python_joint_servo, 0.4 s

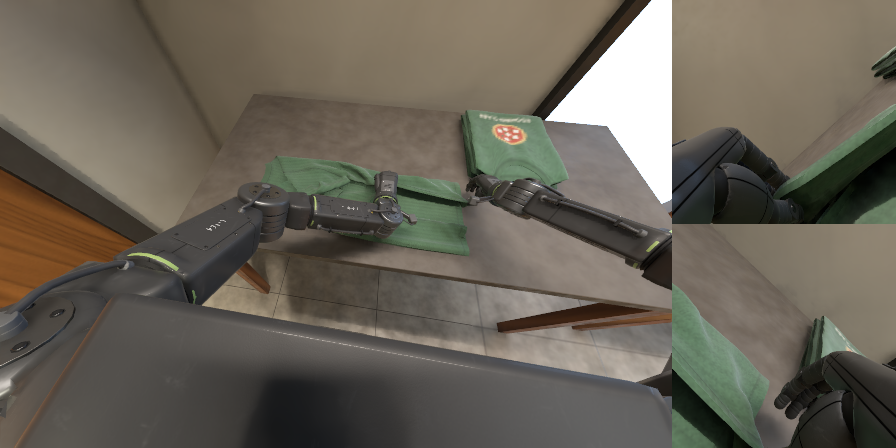R joints 70 60 -98 91 29 -32 70, 596 -329 41, 18 1 -98, 98 0 18, 35, tips 14 15 105, 17 63 106, 3 63 106, -11 64 102, -23 65 92. L joints 58 1 -101 69 -20 -72 108, 610 -79 37, 64 0 -76, -76 1 -64, 0, tips 12 -34 105, 17 -45 106, 2 -42 105, -10 -38 102, -23 -40 92. Torso joints 755. Base. Camera 120 8 588, 50 8 -86, 16 -99 0
right.servo_j([1.217, 1.054, -1.716, 1.589, 0.502, -0.567, 1.219])
right.gripper.move(0.035)
right.move_thumb(0.014, 0.015, 0.105)
right.move_index(0.017, 0.063, 0.106)
right.move_middle(0.003, 0.063, 0.106)
right.move_ring(-0.011, 0.064, 0.102)
right.move_little(-0.023, 0.065, 0.092)
left.servo_j([1.018, 0.020, -1.770, 1.196, -0.346, -1.257, 1.889])
left.gripper.move(0.000)
left.move_thumb(0.012, -0.034, 0.105)
left.move_index(0.017, -0.045, 0.106)
left.move_middle(0.002, -0.042, 0.105)
left.move_ring(-0.010, -0.038, 0.102)
left.move_little(-0.023, -0.040, 0.092)
torso.move(0.755)
base.move(0.000, 0.000, 0.000)

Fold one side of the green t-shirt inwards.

right.servo_j([1.251, 1.073, -1.770, 1.554, 0.562, -0.387, 1.061])
right.gripper.move(0.037)
right.move_thumb(0.004, 0.013, 0.104)
right.move_index(0.017, 0.064, 0.106)
right.move_ring(-0.011, 0.063, 0.102)
left.servo_j([1.019, 0.024, -1.770, 1.197, -0.346, -1.257, 1.889])
left.move_thumb(0.015, -0.055, 0.096)
left.move_index(0.016, -0.033, 0.101)
left.move_middle(0.003, -0.038, 0.103)
left.move_ring(-0.010, -0.039, 0.102)
